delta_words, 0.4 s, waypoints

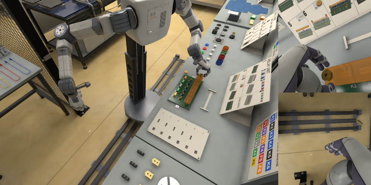R -401 809 604, -21 71 67, 21 71 -68, 96, tips 15 -12 123, 21 106 124, 4 106 125, -13 107 122, -28 104 102. L 467 825 843, 0 100 -1, -97 1 25, 36, tips 15 -21 124, 24 -72 126, 6 -72 125, -10 -40 66, -21 -39 59. Base. Camera 910, -1 78 63, 100 2 0

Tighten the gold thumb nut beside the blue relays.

R right 0t500500500 L left 1 tipaway 1 ccw 2 open 1t500500500i500500500m500500500r500500500l500500500
